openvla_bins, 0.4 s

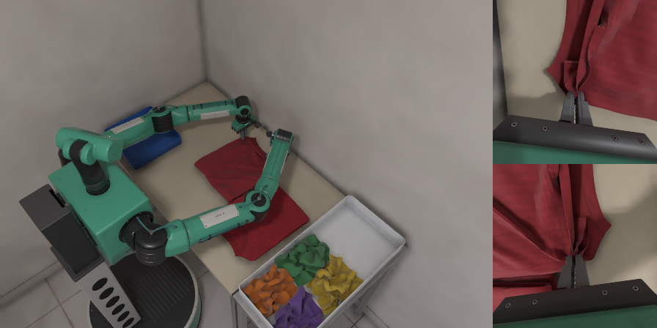R 129 15 1902, -13 61 78, 76 -45 48, 4. L -14 -138 2012, 1 61 79, -77 51 -39, 4. Base. Camera 1543, 0 -61 -79

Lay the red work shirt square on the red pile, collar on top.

129 127 129 128 125 131 43 128 128 128 128 128 128 5 128 128 128
